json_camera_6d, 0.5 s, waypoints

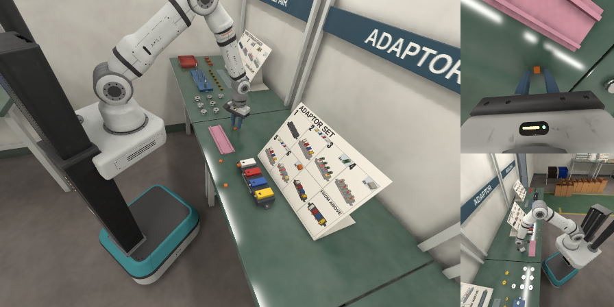R 31 -151 1088, -7 71 70, -79 -47 40, 29. Base. Camera 1480, 7 -71 -70
{"arm": {"position": [0.031, -0.151, 1.088], "rotation": [-0.610, 0.523, -0.595, -0.789, -0.469, 0.396], "gripper": 0.029}, "base": [0.000, 0.000, 0.000]}

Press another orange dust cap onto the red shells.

{"arm": {"position": [0.030, -0.146, 1.092], "rotation": [-0.608, 0.526, -0.595, -0.791, -0.471, 0.391], "gripper": 0.029}, "base": [0.000, 0.000, 0.000]}
